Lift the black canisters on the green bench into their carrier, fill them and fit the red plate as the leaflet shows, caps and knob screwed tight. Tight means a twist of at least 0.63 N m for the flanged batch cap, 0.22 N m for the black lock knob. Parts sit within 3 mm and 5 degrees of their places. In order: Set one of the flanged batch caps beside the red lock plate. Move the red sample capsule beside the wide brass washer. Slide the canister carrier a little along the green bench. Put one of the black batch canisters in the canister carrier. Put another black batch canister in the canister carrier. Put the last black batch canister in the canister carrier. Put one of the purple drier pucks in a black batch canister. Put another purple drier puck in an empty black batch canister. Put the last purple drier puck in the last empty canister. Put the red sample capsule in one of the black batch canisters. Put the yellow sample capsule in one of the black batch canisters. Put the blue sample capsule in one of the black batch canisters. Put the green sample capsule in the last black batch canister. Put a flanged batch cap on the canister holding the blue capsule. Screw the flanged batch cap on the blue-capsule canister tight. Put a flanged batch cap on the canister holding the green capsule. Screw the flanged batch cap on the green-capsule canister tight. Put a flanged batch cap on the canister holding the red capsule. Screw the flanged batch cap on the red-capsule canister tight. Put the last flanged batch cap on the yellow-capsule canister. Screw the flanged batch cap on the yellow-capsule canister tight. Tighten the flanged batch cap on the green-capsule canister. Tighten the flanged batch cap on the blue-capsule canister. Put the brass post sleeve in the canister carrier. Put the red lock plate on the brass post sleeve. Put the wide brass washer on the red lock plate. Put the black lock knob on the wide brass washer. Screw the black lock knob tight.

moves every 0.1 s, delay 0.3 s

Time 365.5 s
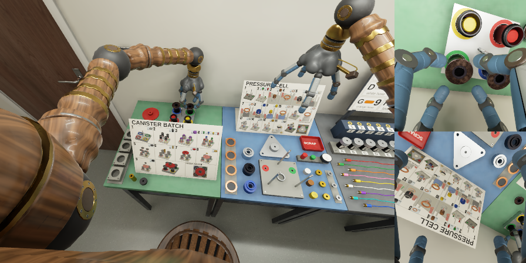C555 R605619384500600500405500531195t500390679i609500679m500609679r391500679e641589295 L489686433488598486440482422063t500541679i542500679m500459679r458500679e428578371

L518506455504477497500e483501496
L518511455505476498500e488503497
L518514456505476498500e491505497
L518517457505477498500e497510498
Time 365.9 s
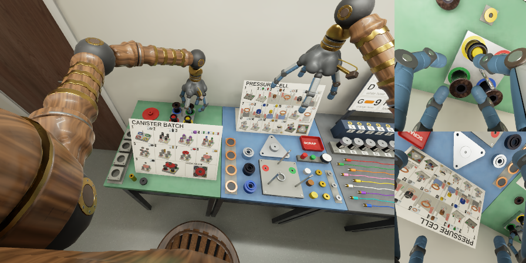C555 R605619384500600500405500531195t500390679i609500679m500609679r391500679e641589295 L495684417495599490461488408064t500541679i542500679m500458679r458500679e417574369

L517520459504479499500e502512499
L513522468503484499500e507515500
L508521479502490500500
L504512490
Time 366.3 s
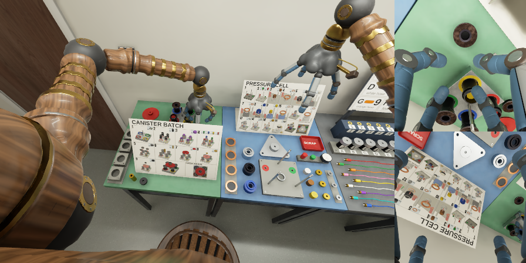C555 R605619385500600500405500531195t500390679i609500679m500609679r391500679e641589295 L504691398499600497497497400064t500541679i542500679m500458679r458500679e415576368

L500504496500499500500
hold
hold
hold
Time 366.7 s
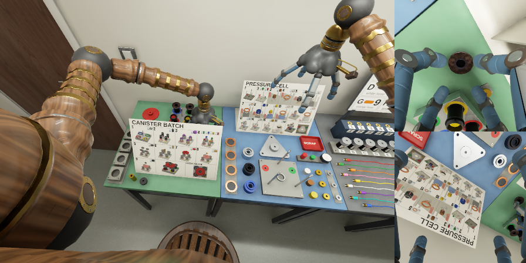C555 R605619385500600500405500531195t500390679i609500679m500609679r391500679e641589295 L507698391499600500510500400064t500541679i542500679m500458679r458500679e417580368

hold
L500499500
hold
L500500500
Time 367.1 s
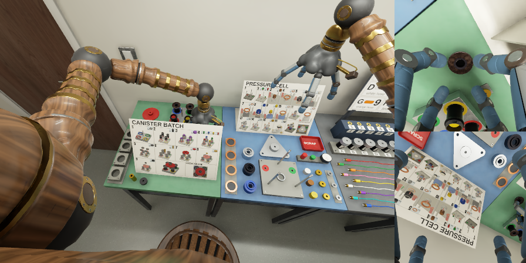C555 R605619385500600500405500531195t500390679i609500679m500609679r391500679e641589295 L507698391500600500510500400064t500541679i542500679m500458679r458500679e416580368

hold
hold
hold
L499508497500500499500
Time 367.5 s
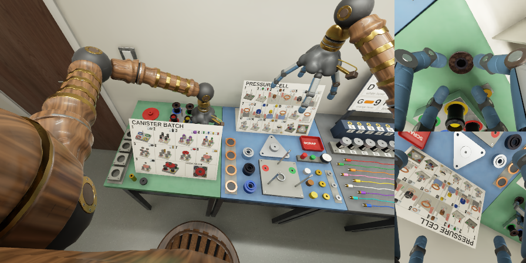C555 R605619385500600500405500531195t500390679i609500679m500609679r391500679e641589295 L507698392499600500510500400064t500541679i542500679m500458679r458500679e417580368

L499516497
L499520498
L500520498e509513500
L500518499501500500500
L499514499
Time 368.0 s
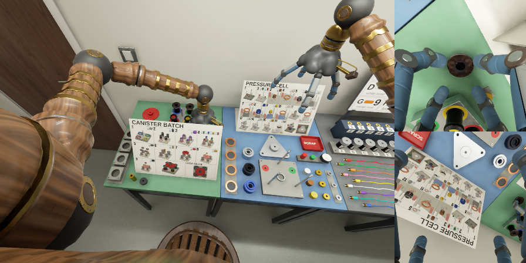C555 R605619385500600500405500531195t500390679i609500679m500609679r391500679e641589295 L507703391500600500510500400064t500541679i542500679m500458679r458500679e417585368

L499507499
hold
L500499498
Lt500497500i497500500m500502500r503500500
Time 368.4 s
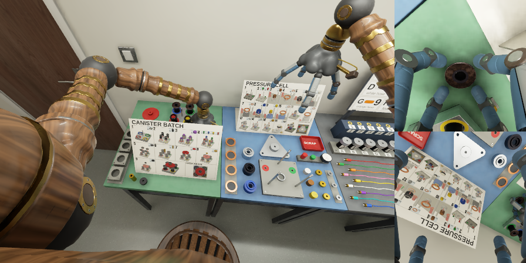C555 R605619385500600500405500531195t500390679i609500679m500609679r391500679e641589295 L506711391500600500510500400064t500541679i542500679m500458679r458500679e418588367

Lt500492500i491500500m500508500r509500500
Lt500489500i488500500m500511500r511500500
Lt500498499i496500499m500503499r503500499
Lt500494497i491500495m500509496r510500495
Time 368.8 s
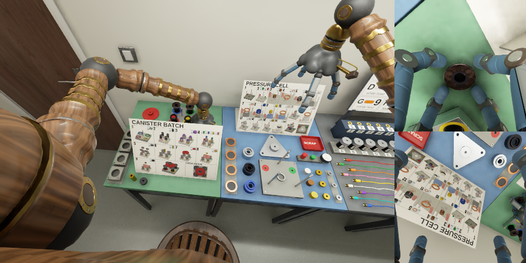C555 R605619385500600500405500531195t500390679i609500679m500609679r391500679e641589295 L507711391500600500510500400061t500539679i541500679m500459679r460500679e419588367

Lt500489494i483500491m500517492r518500491
Lt500486494i479500490m500521491r522500490
Lm500520491
Lr520500491
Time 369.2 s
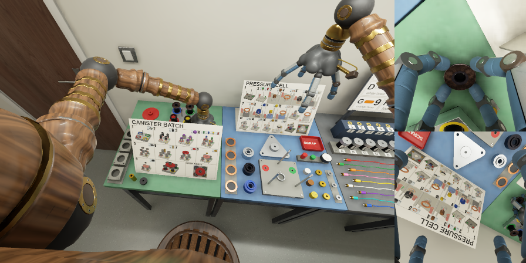C555 R605619385500600500405500531195t500390679i609500679m500609679r391500679e641589295 L507711391500600500510500400049t500534678i534500678m500465678r465500678e419588367

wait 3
L499489500
L497477501500499500500
L491466504500498500500e489479501
L483460508500498500500e484474500
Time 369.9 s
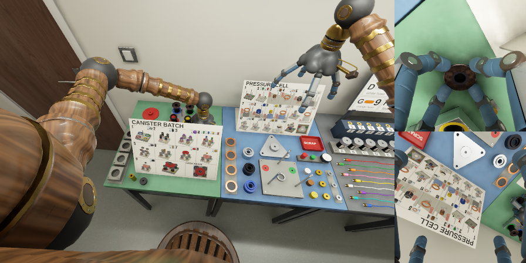C555 R605619385500600500405500531195t500390679i609500679m500609679r391500679e641589295 L506710391500600500510500400048t500533678i534500678m500466678r466500678e418587367

L474461514500498500500e478475497
L467468518500497500500e475480494
L462475520499496500500e474485492
L460480522499496500500e475487491
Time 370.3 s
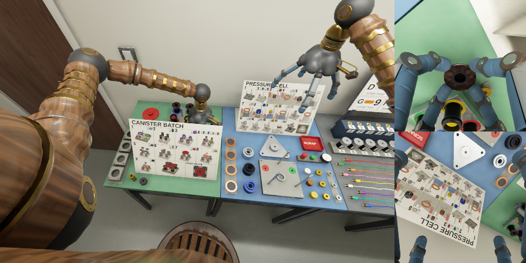C555 R605619385500600500405500531195t500390679i609500679m500609679r391500679e641589295 L501695394500600501512501401048t500533678i534500678m500466678r466500678e409576367

L459485524500496500500e478491491
L458490523500497500500e480495491
L458496523500497501500e484500492
L461503522500497501500e486506492
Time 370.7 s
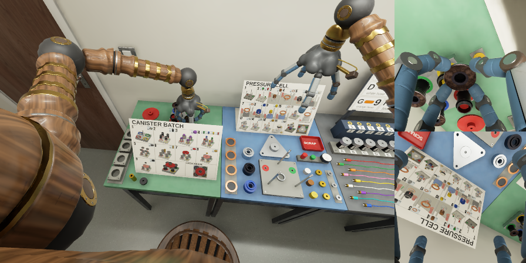C555 R605619385500600500405500531195t500390679i609500679m500609679r391500679e641589295 L485685404501600500518500402048t500533678i534500678m500466678r466500678e397569362

L472510515e494510496
L482514509500499500500e498512498
L493509504e503508501
hold
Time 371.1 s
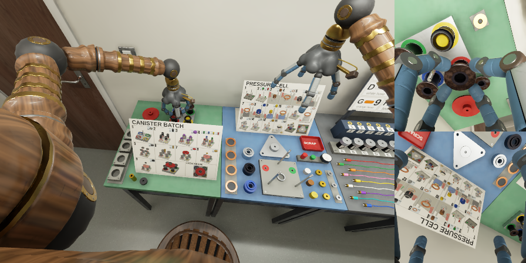C555 R605619385500600500405500531195t500390679i609500679m500609679r391500679e641589295 L467685414501600500522500402048t500533678i534500678m500466678r466500678e389570358

L501498498
hold
hold
hold
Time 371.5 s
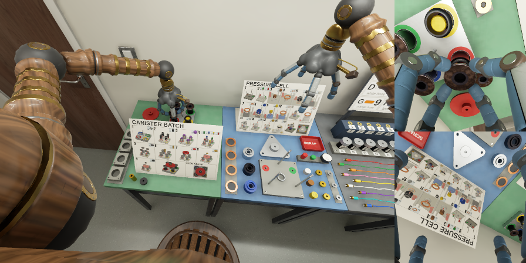C555 R605619385500600500405500531195t500390679i609500679m500609679r391500679e641589295 L464689416501600500523500403048t500533678i534500678m500466678r466500678e389571358

hold
L501498498
hold
hold
L501499499
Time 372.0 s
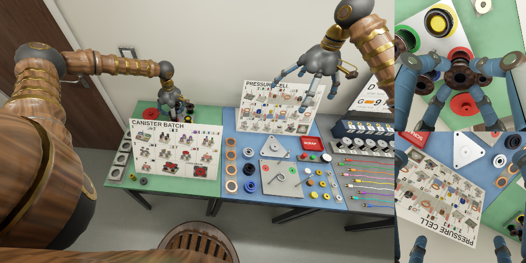C555 R605619385500600500405500531195t500390679i609500679m500609679r391500679e641589295 L464688416501600500523500403048t500533678i534500678m500466678r466500678e389571358

hold
L500504499
L499512499
L500513499
L500505500501500500500
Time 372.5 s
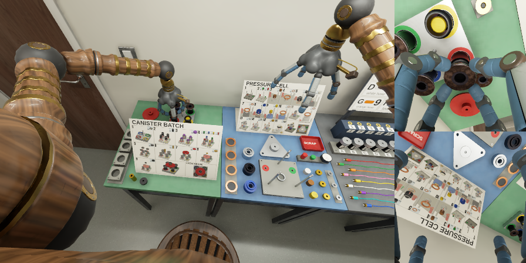C555 R605619385500600500405500531195t500390679i609500679m500609679r391500679e641589295 L464689416501600500523500403048t500533678i534500678m500466678r466500678e389572358

L500500499t500487494i481500492m499519491r520501491
hold
hold
Lt500491496i487500495m499513495r513500495
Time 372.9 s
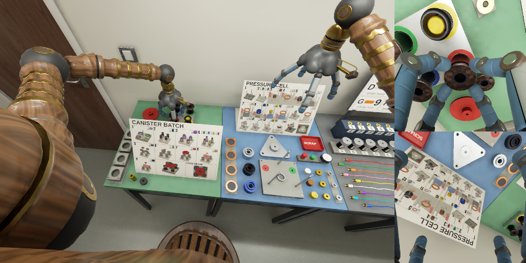C555 R605619385500600500405500531195t500390679i609500679m500609679r391500679e641589295 L464693416501600500523500403048t500533678i534500678m500466678r466500678e390575358

Lt500498499i497500499m500503499r503500499
Lt500501500i501500500m500499500r499500500
Lt500501500i501500500m500499500r499500500
Lt500502500i502500500m500498500r499500500
Lt500502500m500498500r498500500
Li502500500
hold
L501496499t500502500i502500500r498500500
L501489499i502500500m500499500
L501484499t500497501i496500501m500502501r503500501
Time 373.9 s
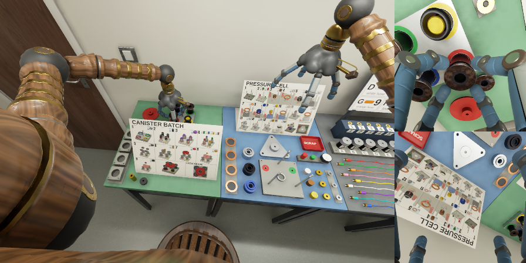C555 R605619385500600500405500531195t500390679i609500679m500609679r391500679e641589295 L464693416501600500523500403055t500537678i537500679m500462678r463500678e390575358

L501489499t500491501i490500501m500508501r509500501
Lt500489500i488500500m500511500r512500500
Lt500487500i486500500m500513500r513500500
Lt500495499i493500499m500512499r507500499
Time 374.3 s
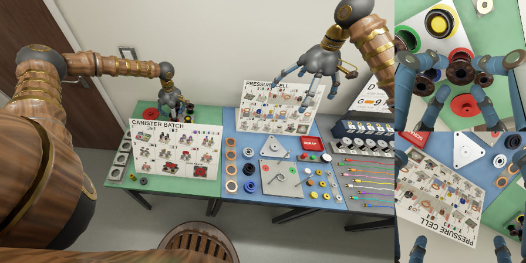C555 R605619385500600500405500531195t500390679i609500679m500609679r391500679e641589295 L464689416501600501523500403051t500534679i535500680m500464679r464500679e389572358

Lt500495500i493500499m500506500r506500499
Lt500499500i497500499m500502499r503500499
Lt500494498i491500496m500506496r509500496
Lt500498500i499500500m500502500r502500500
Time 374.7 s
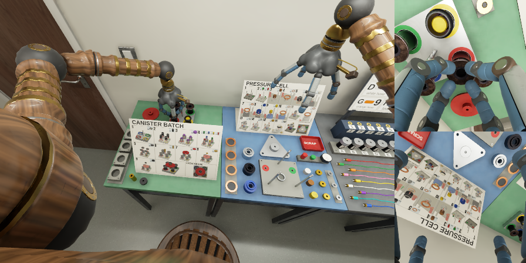C555 R605619385500600500405500531195t500390679i609500679m500609679r391500679e641589295 L464689416501600500523500403027t500524679i523500679m500478679r476500679e389572358

Lt500496498i494500497m500506497r505500497
Lt500502501i503500502m500496502r496500502
Lt500499500i499500500m500501500r501500500
L501499498500494500500t500495498i494500497m500506497r507500497e505499503
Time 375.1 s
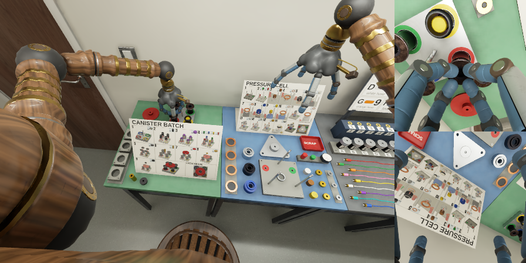C555 R605619385500600500405500531195t500390679i609500679m500609679r391500679e641589295 L464689416501600500523500403017t500519677i517500677m500482677r482500677e389572358

L501499498500476501500t500501501i502500501m500498501r498500501
L501500499500460501500t500502501m500498502r497500502e505505502
L500500499500455500500m500496503
L500500499500455500500e503504501
L500500499500454500500
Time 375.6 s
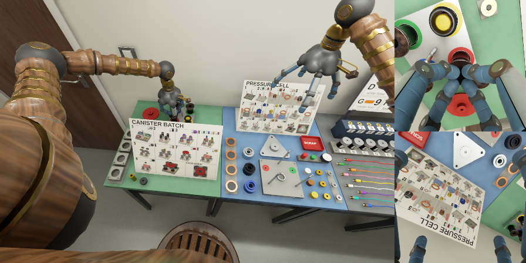C555 R605619385500600500405500531195t500390679i609500679m500609679r391500679e641589295 L464688416500600500546500411017t500518678i516500677m500482677r483500677e390572358

L501499499500454500500e503505501
L501500498500454500500e501513499
L500502498500454500500e499525496
L500504498501472500500
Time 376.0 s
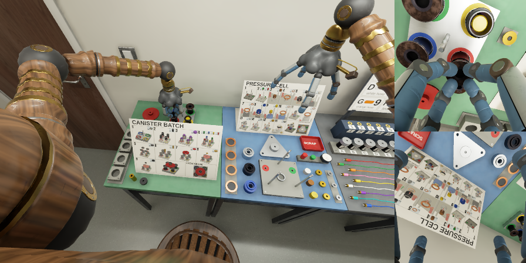C555 R605619385500600500405500531195t500390679i609500679m500609679r391500679e641589295 L464689416500600500593500463021t500520678i520500679m500480679r480500679e389574358

L499505499501510500500
L500507499500537500500
L500507499500546501500t500501501r500499501e507501504
L500507499500547501500i502500501m501498501e508499505
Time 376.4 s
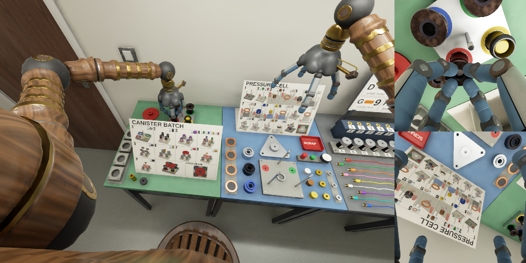C555 R605619385500600500405500531195t500390679i609500679m500609679r391500679e641589296 L465690416500600500599500511020t500520678i519500678m500481678r480500678e388580356

L499507499500547500500e506499504
L499507500500547500500r499499501e505499503
L499507500500547500500t500503502i503501502e504501502
L499507500500547500500m502497502e503501501
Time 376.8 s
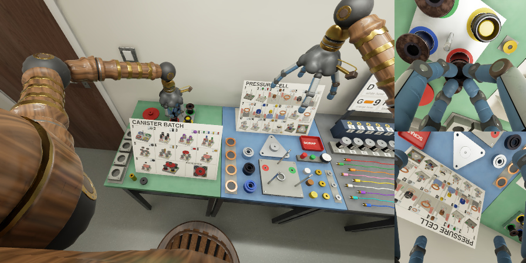C555 R605619385500600500405500531195t500390679i609500679m500609679r391500679e641589296 L465690417499600500584500446018t500519678i519499678m499481678r481501678e389578358

L499507500501547500500r498498502e505499503
L499507500501547500500t500503502i504501502m503497502e505499503
L499507499500547500500r497497502e504501502
L499507499500547500500t500503502i504501502m502496502e506503503
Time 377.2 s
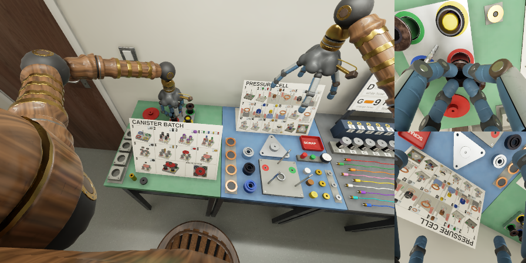C555 R605619385500600500405500531195t500390679i609500679m500609679r391500679e641589296 L465690417500600500529500404019t500519678i519500678m499481678r481501678e389575359

L499507500501547500500e504502502
L499507500501547500500t500503502r496497502e504503502
L499507500501547500500t500503502i504500502e504504502
L500507500501547500500e503503501
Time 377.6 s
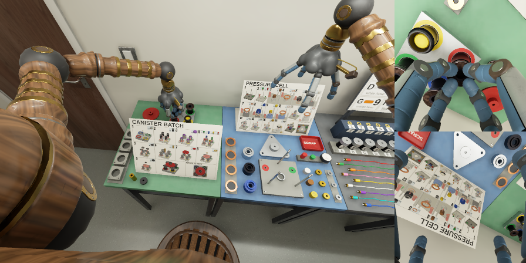C555 R605619385500600500405500531195t500390679i609500679m500609679r391500679e641590296 L464690417500600500459500409019t500520679i519501679m501481679r481500679e390574359

L500508500501547499500m500496501r496499501e504503502
L500508501500547499500i504499501m499496501e506503503
L500508501500547499500t500503501i504498501r496500501e503505501
L501508500501547499500e504505502
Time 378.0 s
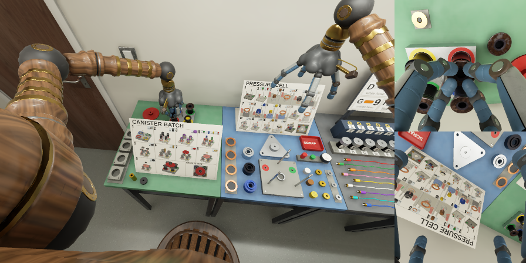C555 R605619385500600500405500531195t500390679i609500679m500609679r391500679e641589297 L464690417500600500410500457021t500520679i520501679m502480679r480499679e390572360

L501508500501547499500m498498501r497501501e503506501
L501507500501547499500e503505501
L500507499500547499500e503505501
L500507499500547499500i501498502m498498502r497500502e504505502
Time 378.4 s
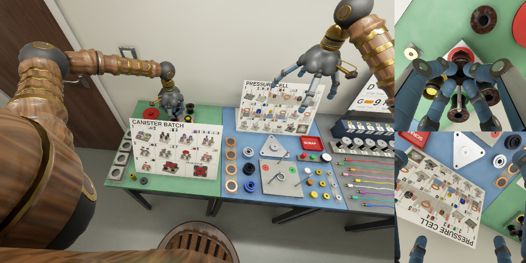C555 R605619385500600500405500531195t500390679i609500679m500609679r391500679e641589296 L464690417500600499404500526022t500520679i522501679m501479679r480499679e391571360

L501507500500547499500e503505501
L501507500500547499500e503505501
L501508499501547499500i500500501e504504502
L501506499501547499500i500502501e504504502
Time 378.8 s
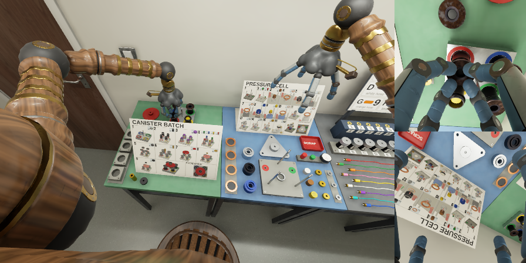C555 R605619385500600500405500531195t500390679i609500679m500609679r391500679e641589296 L464690417500600499444501583022t500520679i522499679m500479679r479500679e391571360

L501504499500547499500r498500501e504504502
L501504499500536499500t500502501i500503501m500499501e504504502
L501504499500518499500t500501501i500504500
Li500505500m501499500
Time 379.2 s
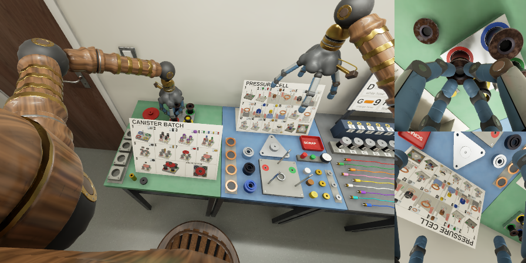C555 R605619385500600500405500531195t500390679i609500679m500609679r391500679e641589296 L464690417499600499511501599023t500521679i521497679m499479680r479500679e392570360

hold
Li499506500m501500500
L501502499500490500500r499501501
L501500499500471500500i499507500
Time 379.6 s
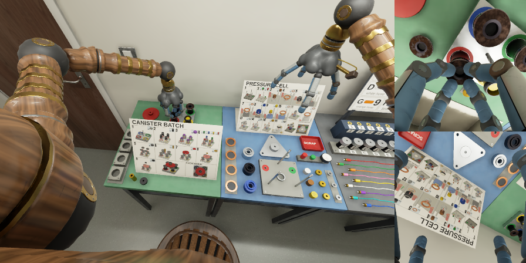C555 R605619385500600500405500531195t500390679i609500679m500609679r391500679e641589296 L464690417500600499535501594023t500521679i521497679m499478680r478500679e392569360

L501499499500459500500t500501500i498506499m500501499r500501500e501503500
L500498499500455500500t500500499i499501499
L499498498500455500500t500499500i500497500e502502501
L500499498500455500500t500499500i500496500r501500499
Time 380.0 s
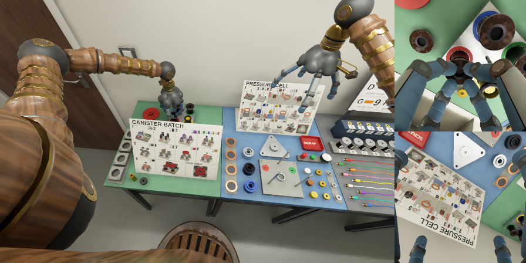C555 R605619385500600500405500531195t500390679i609500679m500609679r391500679e641589296 L464689416500600499505501600023t500521680i521503680m500478680r479500680e391570360

L500499499500454500500t500499500e504503502
L500499499500454500500
L500499499500455500500e504503502
L500500498500455500500
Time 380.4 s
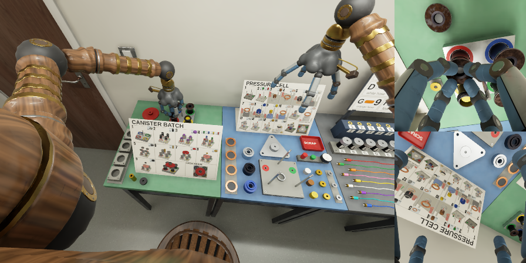C555 R605618385500600500405500531195t500390679i609500679m500609679r391500679e641589295 L464689416500600499439501580022t500521679i520500679m500480679r479500679e391570359

L500499499500455500500e504504502
L500499498500454500500
L501499499500454500500
L501500498500455500500e504504502
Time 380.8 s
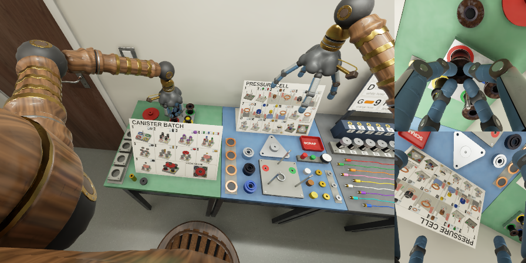C555 R605619385500600500405500531195t500390679i609500679m500609679r391500679e641589295 L464690416501600500402501521021t500521679i520500679m500480679r480500679e390571359

L501499499500455500500
L501499499500455500500e504504502
L500500498500455500500
L500498499500455500500e504504502
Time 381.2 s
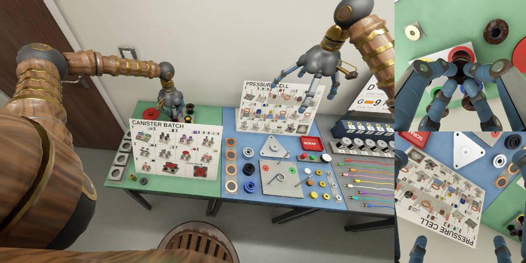C555 R605619385500600500405500531195t500390679i609500679m500609679r391500679e641589295 L464690416501600500412501452021t500521679i520500679m500480679r480500679e390572358

L500498499500454500500
L501499499500454500500e504505502
L500500498500455500500
L500499499500455501500e503504501
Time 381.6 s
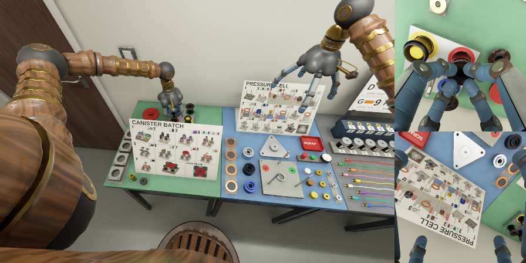C555 R605619385500600500405500531195t500390679i609500679m500609679r391500679e641589295 L464689416500600500464500407021t500521679i520500679m500480679r480500679e389573358

L500499499500455500500
L501499499500455500500e502506500
L500499498500454500500
L501499498500454500500e498520496
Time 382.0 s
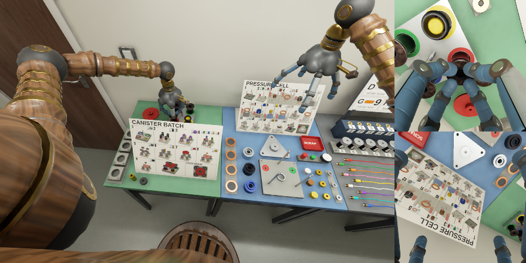C555 R605619385500600500405500531195t500390679i609500679m500609679r391500679e641589295 L464689416500600500534500406021t500521679i520500679m500480679r480500679e389574358

L500500498500454500500e496540491
L499500499500453501500
L500502499501452501500
L500504499501454500500
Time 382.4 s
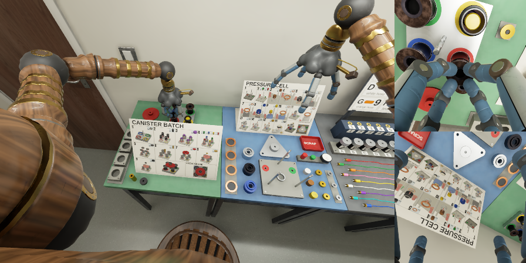C555 R605619385500600500405500531195t500390679i609500679m500609679r391500679e641589295 L464689416500600500587500451021t500520679i520500679m500480679r480500679e387583355

L500503499501469500500e504510500
L500503499500488501500
hold
Lt500502501i501499501r500500501
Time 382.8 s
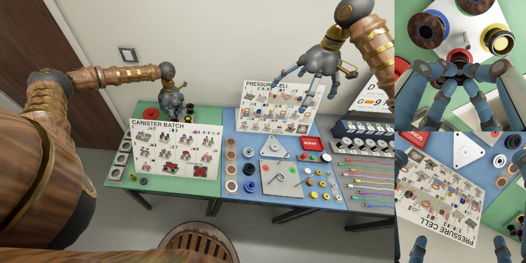C555 R605619385500600500405500531195t500390679i609500679m500609679r391500679e641589296 L464690416500600500598500518020t500519678i519501678m500480678r480500678e386589353

L499503499500502500500t500503501i502499501
L499504499500518500500
L500506499500537500500r499500501e507491507
L500507498500546500500e508485509
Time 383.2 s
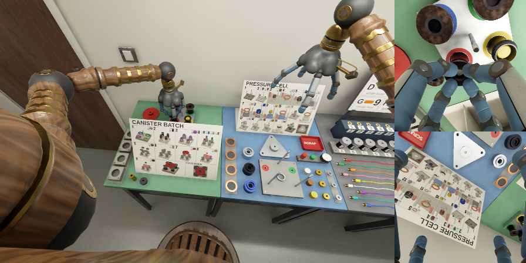C555 R605619385500600500405500531195t500390679i609500679m500609679r391500679e641589296 L465690417500600500597500523019t500519678i519500678m500480678r480500679e386589354

L499507499500549500500t500503501i503501501r498499501e507492506
L499507499500549500500m500500501r498498501e505495504
L500507499501548500500t500503502i503502502e505496504
L500507499501547500500e507498505
